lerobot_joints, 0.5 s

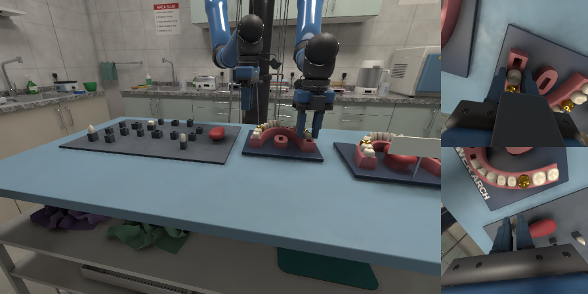R joints -27 25 84 0 -109 128, 529 8 1017, 0 0 -100, 98 -21 0, 13. L joints -2 27 69 0 -97 11, 600 196 958, 0 0 -100, 16 -99 0, 32. Torso joints 822. Base. Camera 1211 76 1151, -90 -21 -38, -22 97 0
{"right_j1.pos": -26.5, "right_j2.pos": 25.2, "right_j3.pos": 83.6, "right_j4.pos": -0.1, "right_j5.pos": -108.7, "right_j6.pos": 128.3, "right_grip.pos": 13, "left_j1.pos": -2.2, "left_j2.pos": 27.4, "left_j3.pos": 69.4, "left_j4.pos": -0.1, "left_j5.pos": -96.6, "left_j6.pos": 11.5, "left_grip.pos": 35, "t1.pos": 821.7, "forward.pos": 0.0, "left.pos": 0.0, "turn_left.pos": 0.0}

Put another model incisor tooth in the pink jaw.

{"right_j1.pos": -26.5, "right_j2.pos": 25.2, "right_j3.pos": 83.6, "right_j4.pos": -0.1, "right_j5.pos": -108.7, "right_j6.pos": 128.3, "right_grip.pos": 0, "left_j1.pos": -2.2, "left_j2.pos": 27.4, "left_j3.pos": 70.9, "left_j4.pos": -0.1, "left_j5.pos": -98.1, "left_j6.pos": 11.5, "left_grip.pos": 34, "t1.pos": 821.7, "forward.pos": 0.0, "left.pos": -0.1, "turn_left.pos": 0.0}
